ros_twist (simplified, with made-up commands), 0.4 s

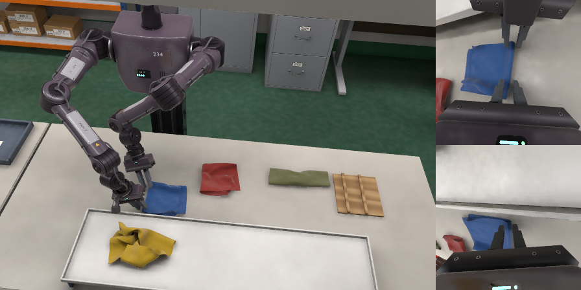R 511 5 830, -15 36 -92, 1 -93 -36, 18. L 409 6 832, 46 33 -82, 1 -93 -37, 18. Base. Camera 1403 340 2130, -69 -4 -72, -9 100 3

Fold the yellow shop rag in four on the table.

right_twist: {linear: {x: -0.001, y: -0.035, z: 0.066}, angular: {x: -0.14, y: -0.01, z: 0.00}}
right_gripper: {position: 0.023}
left_twist: {linear: {x: -0.001, y: -0.041, z: 0.064}, angular: {x: -0.15, y: 0.00, z: 0.00}}
left_gripper: {position: 0.023}
cmd_vel: {linear: {x: 0.000, y: 0.000}, angular: {z: 0.000}}
